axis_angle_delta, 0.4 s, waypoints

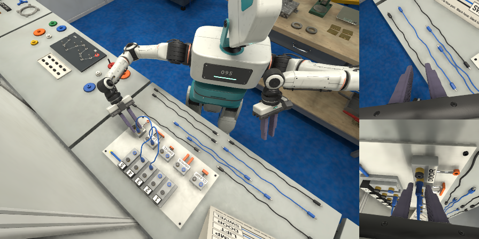R 363 -394 921, 42 57 -71, -80 60 1, 28. L 343 219 1057, 39 28 -88, 57 -82 0, 28. Base. Camera 737 -93 1767, -48 -9 -87, -19 98 0

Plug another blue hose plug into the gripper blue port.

right position: -3.3 -2.0 7.8; rotation: -0.10 -0.80 -0.59 0.9
left position: 0.0 0.0 0.0
base: 0.0 0.0 0.0
